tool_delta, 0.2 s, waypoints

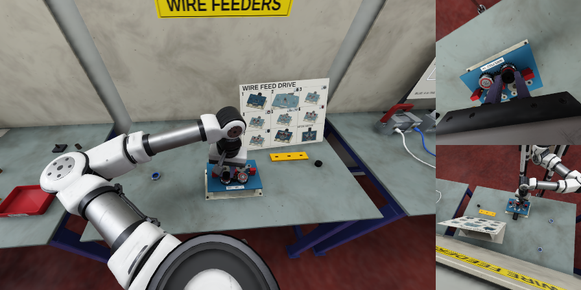R 30 484 322, 0 100 0, -99 0 14, 26. Base. Head -4 47. Camera 597, 0 73 69, 100 0 0

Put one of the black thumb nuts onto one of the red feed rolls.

R500499500500500562474 B500500500
